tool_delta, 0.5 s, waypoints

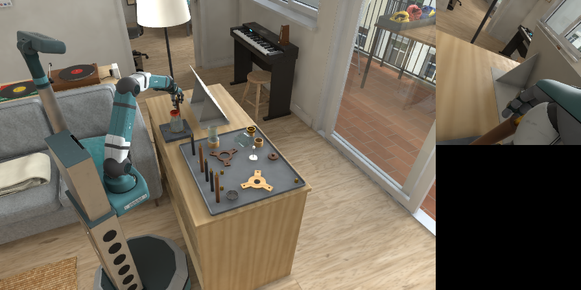R -279 932 1616, -2 100 3, 36 -3 93, 42, tips 15 18 124, 21 75 125, 4 75 125. Base. Camera 1094, -2 62 79, 100 4 0

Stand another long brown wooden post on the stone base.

R500500469500500500499t500499500i500501500m500500500 B500500500
